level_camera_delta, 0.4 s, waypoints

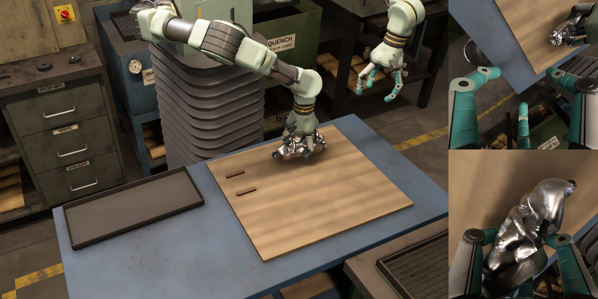R 203 895 1055, 0 100 -1, -39 1 92, 21, tips 0 -28 146, 6 12 140, -6 13 140. L 422 739 1138, -24 97 -10, -89 -26 -37, 84, tips 0 50 147, 43 -25 147, -43 -25 147. Camera 921, -2 64 77, 100 4 0

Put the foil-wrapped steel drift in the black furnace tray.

R499489501501500500485t500532485i488484489m512483489 L500500500500500500501t500500500i500499500m500500500
